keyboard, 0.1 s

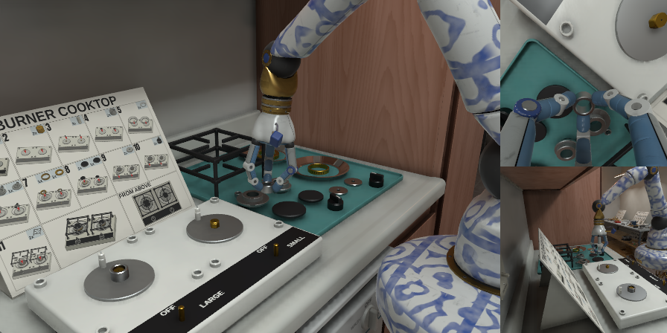R 31 376 876, -11 99 -7, -86 -6 50, 23, tips 0 -19 147, 17 10 147, -17 9 147. Base. Camera 472, -1 36 93, 100 2 0

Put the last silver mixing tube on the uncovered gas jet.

> a16 r2 s16 x15
